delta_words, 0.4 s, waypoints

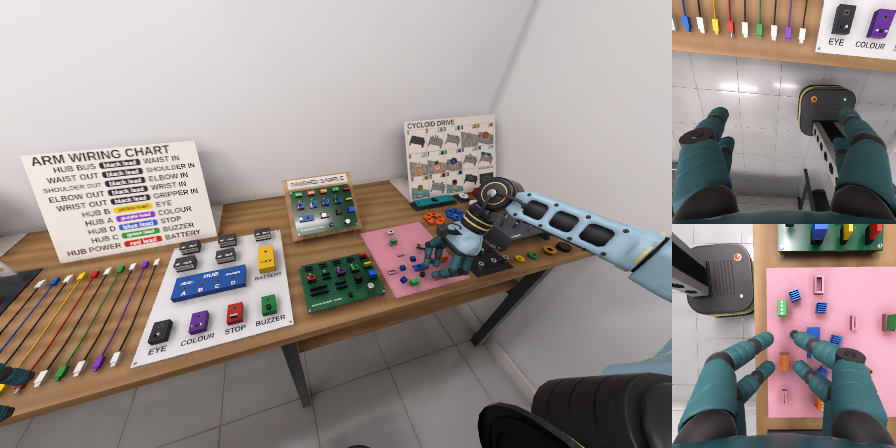R 258 449 371, -36 93 -10, -28 0 96, 20, tips 19 -18 131, 19 18 131, -19 18 131, -19 -18 131. L -435 310 51, 0 100 0, 94 0 35, 112, tips 19 66 131, 19 -66 131, -19 -66 131, -19 66 131. Base. Camera 1301, 0 63 77, 100 0 0

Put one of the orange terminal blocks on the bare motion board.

R right 1 down 18 near 1 tipaway 0i500500500m500499499r500500500 L right 0 B500500500
